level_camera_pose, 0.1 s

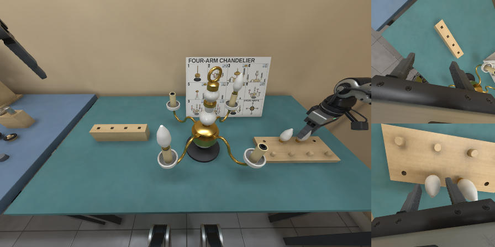R 502 401 333, 0 100 0, -93 0 -37, 52. L -354 120 244, -8 98 20, 77 -7 64, 76. Base. Head 0 46. Camera 476, 0 72 70, 100 0 0
R625600333500600500407500463052 L412530311492598520577493564076 B500500500 E500500

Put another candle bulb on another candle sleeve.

R625605333500600500407500463052 E501499
